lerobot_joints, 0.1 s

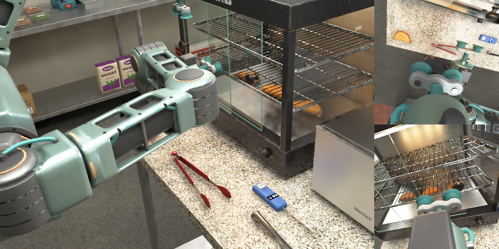R joints 91 -9 88 82 74 89 -14, 640 115 1201, 100 1 0, 1 -100 -1, 40. L joints 151 -2 4 75 0 -75 5, 602 202 1328, 0 0 -100, 0 -100 0, 40. Torso joints 780. Camera 80 -806 1652, 39 77 -51, 87 -49 -9
{"right_j1.pos": 91.0, "right_j2.pos": -8.5, "right_j3.pos": 88.1, "right_j4.pos": 81.9, "right_j5.pos": 73.6, "right_j6.pos": 88.5, "right_j7.pos": -14.0, "right_grip.pos": 100, "left_j1.pos": 150.5, "left_j2.pos": -2.4, "left_j3.pos": 4.2, "left_j4.pos": 75.4, "left_j5.pos": -0.1, "left_j6.pos": -75.1, "left_j7.pos": 4.9, "left_grip.pos": 100, "t1.pos": 779.8}

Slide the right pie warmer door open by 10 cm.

{"done": true}
